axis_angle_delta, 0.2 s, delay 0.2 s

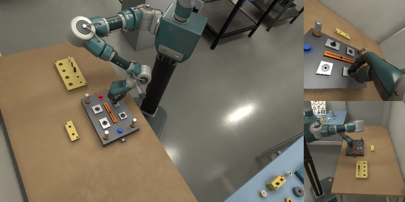R 378 -137 71, 1 -7 -100, 55 -83 6, 1, tips 14 39 124, 23 54 125, 6 56 125, -10 42 58, -22 41 52. Base. Camera 934 80 980, -58 -4 -81, -37 91 21

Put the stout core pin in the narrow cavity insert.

position: 0.0 0.0 -0.8; gripper: 0.0; thumb: 0.1 0.8 -0.3; index: -0.1 -0.5 -0.2; middle: 0.0 -0.4 -0.2; ring: 0.0 0.0 0.0; little: 0.0 0.0 0.0
base: 0.0 0.0 0.0
